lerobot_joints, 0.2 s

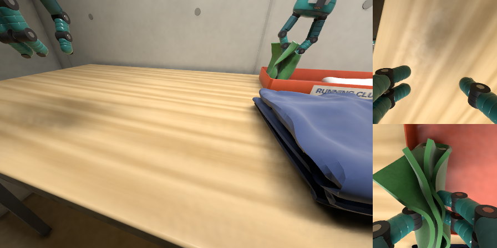R joints 110 56 -81 42 -73 86 -63, 679 -323 116, 5 15 -99, -30 -94 -16, 3, tips 0 -12 145, 12 9 148, -12 8 148. L joints 108 80 -72 112 106 -88 -120, 459 231 143, -5 -7 -100, 100 6 -6, 56, tips 0 37 145, 12 -36 147, -12 -36 147. Torso joints 405. Base. Head 0 32. Camera 188 0 155, 85 0 -53, 0 -100 0
{"right_j1.pos": 109.7, "right_j2.pos": 56.1, "right_j3.pos": -80.6, "right_j4.pos": 41.6, "right_j5.pos": -73.5, "right_j6.pos": 86.2, "right_j7.pos": -62.9, "right_grip.pos": 3, "right_thumb_x.pos": 0.0, "right_thumb_y.pos": -11.8, "right_thumb_z.pos": 145.4, "right_index_x.pos": 11.5, "right_index_y.pos": 9.0, "right_index_z.pos": 147.8, "right_middle_x.pos": -11.5, "right_middle_y.pos": 8.3, "right_middle_z.pos": 148.0, "left_j1.pos": 107.7, "left_j2.pos": 80.1, "left_j3.pos": -72.4, "left_j4.pos": 111.6, "left_j5.pos": 106.2, "left_j6.pos": -88.3, "left_j7.pos": -120.1, "left_grip.pos": 44, "left_thumb_x.pos": 0.0, "left_thumb_y.pos": 37.1, "left_thumb_z.pos": 145.3, "left_index_x.pos": 11.5, "left_index_y.pos": -35.5, "left_index_z.pos": 146.9, "left_middle_x.pos": -11.5, "left_middle_y.pos": -36.2, "left_middle_z.pos": 146.6, "t1.pos": 405.4, "forward.pos": 0.0, "left.pos": 0.0, "turn_left.pos": 0.0, "pan.pos": 0.1, "tilt.pos": 32.0}

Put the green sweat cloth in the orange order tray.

{"right_j1.pos": 108.2, "right_j2.pos": 58.3, "right_j3.pos": -79.2, "right_j4.pos": 43.5, "right_j5.pos": -72.0, "right_j6.pos": 84.6, "right_j7.pos": -63.6, "right_grip.pos": 0, "right_thumb_x.pos": 0.0, "right_thumb_y.pos": 6.3, "right_thumb_z.pos": 136.8, "right_index_x.pos": 11.5, "right_index_y.pos": -6.8, "right_index_z.pos": 140.5, "right_middle_x.pos": -11.5, "right_middle_y.pos": -8.2, "right_middle_z.pos": 140.5, "left_j1.pos": 107.7, "left_j2.pos": 80.1, "left_j3.pos": -72.4, "left_j4.pos": 111.6, "left_j5.pos": 106.2, "left_j6.pos": -88.3, "left_j7.pos": -120.1, "left_grip.pos": 44, "left_thumb_x.pos": 0.0, "left_thumb_y.pos": 37.2, "left_thumb_z.pos": 145.4, "left_index_x.pos": 11.5, "left_index_y.pos": -35.6, "left_index_z.pos": 146.9, "left_middle_x.pos": -11.5, "left_middle_y.pos": -36.4, "left_middle_z.pos": 146.3, "t1.pos": 405.4, "forward.pos": -0.1, "left.pos": 0.2, "turn_left.pos": 0.0, "pan.pos": 0.0, "tilt.pos": 32.0}
